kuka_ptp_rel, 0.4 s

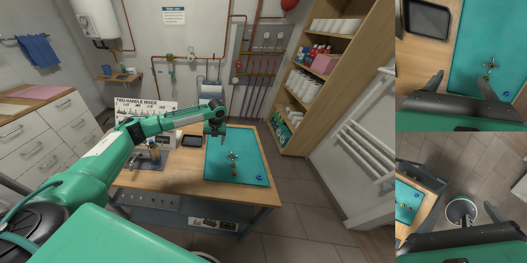R joints 103 83 -83 123 -77 106 -103, 420 -422 1142, 0 0 -100, -57 -82 0, 110. L joints 72 28 -72 87 73 -97 71, 645 126 955, 1 0 -100, 27 -96 0, 84. Torso joints 668. Base. Camera 135 28 1468, 71 26 -65, 35 -94 0

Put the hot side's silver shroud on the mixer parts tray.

R: PTP_REL {A1 -0.01, A2 0.00, A3 -0.01, A4 -0.06, A5 -0.01, A6 0.00, A7 -0.06}
L: PTP_REL {A1 -0.60, A2 12.16, A3 2.73, A4 9.48, A5 3.53, A6 -1.60, A7 -2.66}
L: GRIP(78.3)
